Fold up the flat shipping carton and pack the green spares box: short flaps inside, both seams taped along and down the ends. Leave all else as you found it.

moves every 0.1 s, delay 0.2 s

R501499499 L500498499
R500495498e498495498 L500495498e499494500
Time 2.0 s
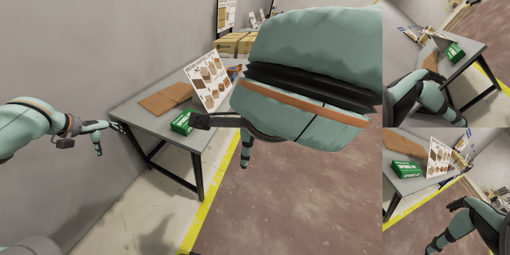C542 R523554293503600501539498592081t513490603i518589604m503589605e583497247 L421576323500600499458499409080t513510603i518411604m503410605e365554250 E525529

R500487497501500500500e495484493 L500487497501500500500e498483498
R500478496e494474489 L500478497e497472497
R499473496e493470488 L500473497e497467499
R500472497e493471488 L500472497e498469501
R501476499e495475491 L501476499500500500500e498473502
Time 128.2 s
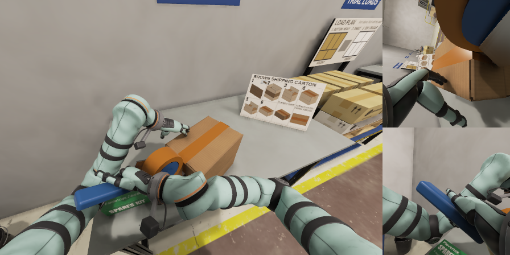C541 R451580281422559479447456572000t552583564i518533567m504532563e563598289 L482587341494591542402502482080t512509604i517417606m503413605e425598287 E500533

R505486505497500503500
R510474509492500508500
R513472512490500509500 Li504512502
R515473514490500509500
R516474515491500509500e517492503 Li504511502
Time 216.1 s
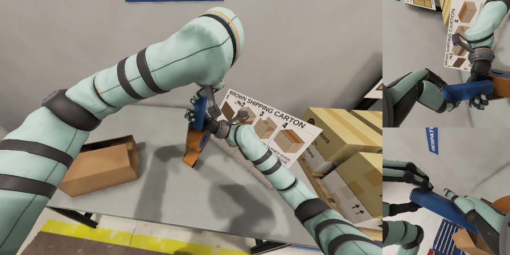C541 R495557328418461458451510586000t555580566i518542571m504539563e585603277 L505544336457577547425498434022t514480605i515445606m503446605e439535303 E500533

Li502487500m500487500
Lt499506500i502491500m500491500
Li502496500
Rm500500494
hold
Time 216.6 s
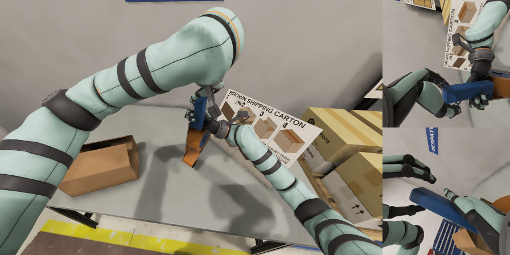C541 R495557328418461458451510586000t555580566i518542571m504539563e585603277 L505544336457577547425498434048t513492604i516431606m503431605e439535303 E500533

hold
R500497499 L503488491500501499500t500505500i500494500m500494500
R501497499 L510471479500502499500t500511500i500489500m500489500
R506494502 L498469477499504498500t500515500i500484500m500484500
R512490508501501500500 L473483484496506497500t500513500i500490500m500487500
R515488513501502500500 L452495493493508497500i500493499e454518500
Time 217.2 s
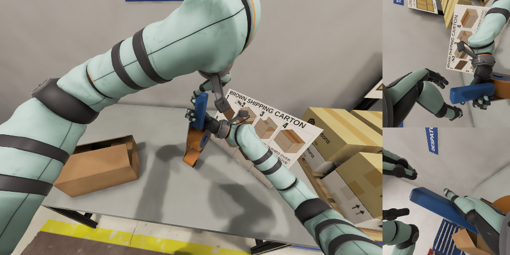C541 R496556328418461458451510586000t555580566i518542571m504538563e586603276 L507536331459577548423499436063t513498605i518422606m503423606e441529302 E500533

R515487516501502499500 L441501498492510496500e447528497
R520485519501503500500 L441504498493510496500e447529492
R527482521501503500500 L446505495493508497500e454528489
R534479524501503500500i500498494 L454505492493507498500
R539476529502504500500 L461504491494507498500
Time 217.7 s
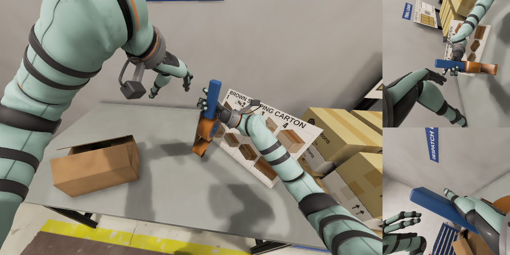C541 R507550338417460461454509588000t555580566i518541570m504538563e589599278 L482536328473585545413499451080t513508604i518413605m503413606e417537300 E500533

R542474532502505501500m500500494e499481514 L464503491495507498500
R543473534501505501500e492483516 L464502491495507498500
R543474534501505500500i500498494e490480519 L464502491494506498500
R542476533501505500500e490476520 L464503490494506498500
R542475532501505501500e490469521 L464503490495507498500
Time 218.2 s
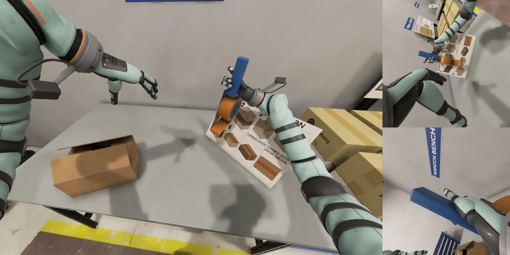C541 R529538356415460467461506592000t555580566i518541570m504538563e589590285 L461538323484591539407499464080t513509604i518413605m503413606e397547291 E500533

R542474531501505501500e488461522 L465502490495507498500
R530480521501504500500e490467517 L474500492496505499500
R511490507 L488499495
R501496500i500498494
hold
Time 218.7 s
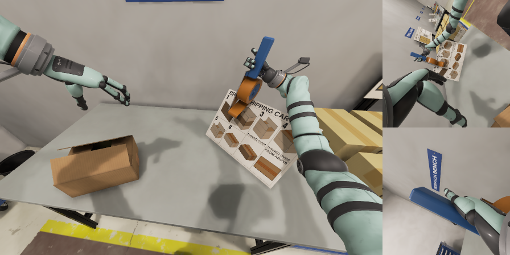C541 R549527372413459472467504594000t555580566i518540570m504538562e585574295 L445540319491594533403500474080t513509604i518413605m503413606e386553281 E500533

hold
R499498498501500499500
hold
hold
hold
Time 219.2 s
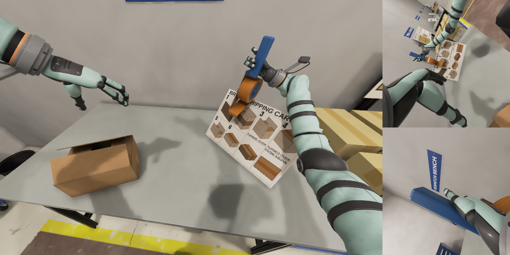C541 R549527372413459472468504595000t555580566i518540569m504538562e584573296 L445540319491594533403500474080t513509604i518413605m503413606e385553280 E500533

hold
B500502499
B499506497
B499513495
B498519493
B497525490
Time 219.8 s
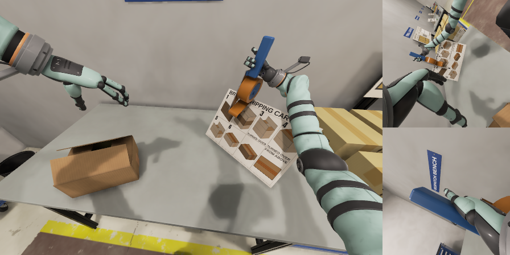C541 R549528372413459472468504595000t555580566i518540569m504538562e584573296 L445540319490594533403499474080t513509604i518413605m503413606e385553280 E500533

B497532487
B497538485
B496543484
B496548481
B496552479
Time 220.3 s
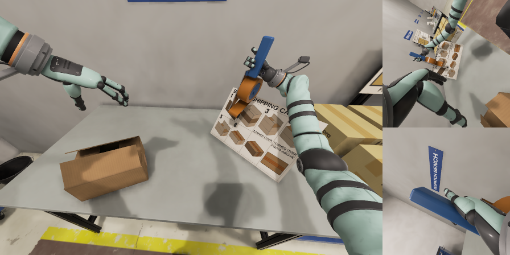C541 R549527372413459472468504595000t555580566i518540569m504538562e586573297 L444540319491594533403499474080t513509604i518413605m503413606e386553280 E500533

B495556478
B495560476
B495563475
B494566474
B494568473
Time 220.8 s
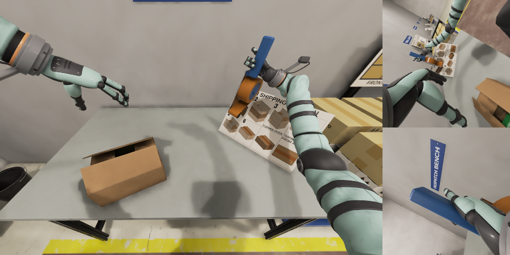C541 R549527372413459472468504595000t555580566i518540569m504538562e587573297 L445540319491594533403499474080t513509604i518413605m503413606e388553280 E500533

B494570473
B494571472
Rm500500494 B495571472
B495570472
B494570472
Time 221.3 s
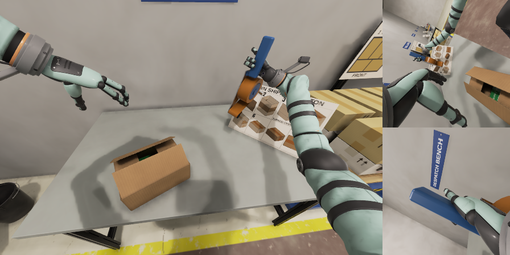C541 R549527373413459472468504595000t555580566i518540569m504538562e588573297 L445540319491594533403500474080t513509604i518413605m503413606e388553280 E500533

B494568473
B495566474
B495564475
B495561476
B495557478
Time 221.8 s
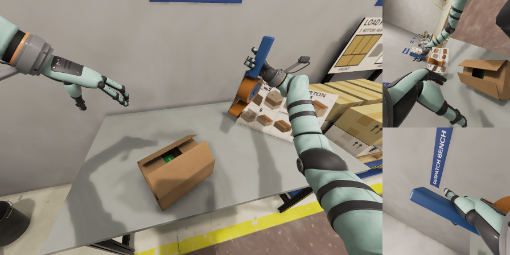C541 R549527372413459472468504595000t555580566i518540569m504537562e587573297 L445540319491594533403500474080t513509604i518413605m503413606e388553280 E500533

B496553479
B496548481
B496543483
B496538485
B497532487
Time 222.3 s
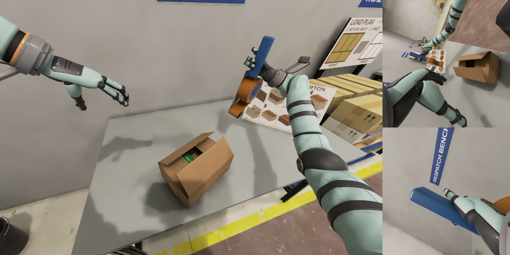C541 R549527372413459473468505595000t555580566i518540569m504537562e587573297 L445540319491594533403500474080t513509604i518413605m503413606e388553280 E500533

B498526489
B498520492
B498514495
B499508497
hold
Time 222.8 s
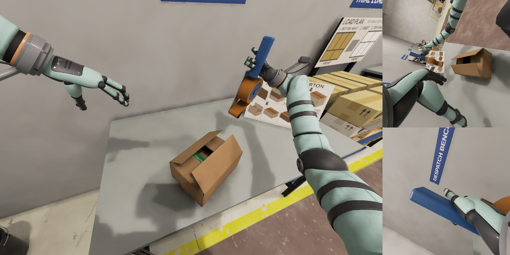C541 R549527372413459473468505595000t555580566i518540569m504537562e586573296 L445540319491594533403500474080t513509604i518413605m503413606e387553281 E500533

hold
hold
hold
hold
hold
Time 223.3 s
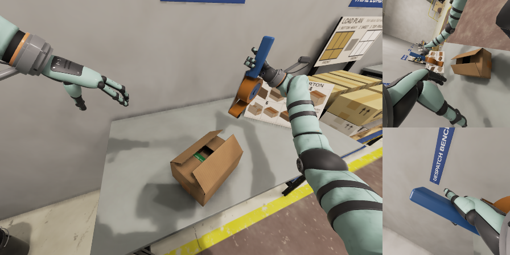C541 R549527372413459472468504595000t555580566i518540569m504537562e584573296 L445540319491594533403499474080t513509604i518413605m503413606e385553280 E500533

hold
hold
R500500497500500499500 L520514502501505500500
R499503497499500498500 L539529505502510500500
R500505497499499498500 L545533504502511500500e534535523
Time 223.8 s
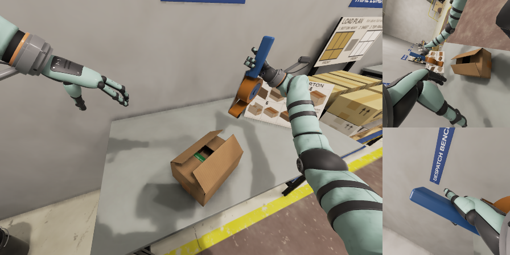C541 R549527372413459472468504595000t555580566i518540569m504537562e584573296 L446541319491594533403500475080t513509604i518413605m503413606e385553281 E500533

R501505496500499498500 L546532502502511500500e537537520
R500505496499500498500i500498494 L546532500502511500500e539536516
R499504496499500498500 L546532499502511499500e541537512
R499505496499499498500 L545532501502512499500e543537508
R499505496 L544532503502512500500e545536503
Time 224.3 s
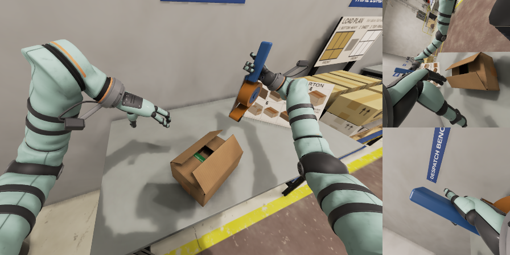C541 R549532372412460473468508594000t555580566i518539569m504537562e585575294 L472560322498593537400499496080t513509604i518413605m503413606e403570291 E500533

R500506497499500498500 L545532503503511500500e546535498
R500506497 L546533502503511499500e546534493
R499506496499499498500 L543533502502511499500e544532489
R498508496 L538534503502510500500e538528486
R496520496500500498500 L525536502502507500500e518523486
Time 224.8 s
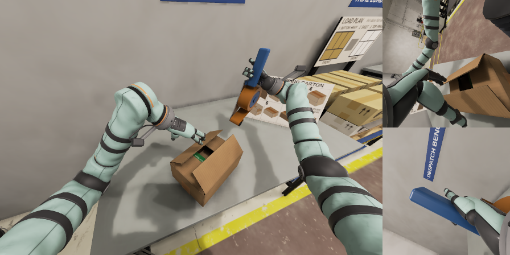C541 R549536371412461473467511594000t555580566i518539569m504537562e586577293 L498579324507591540402500518080t513509604i518413605m503413606e426589292 E500533

R494532495500500499500 L510536500e503522484
R493539494 L501535499e497521483
R494540494 L499533499e491515485
R494535494499500500500 L499528499
R494528495 L499522499
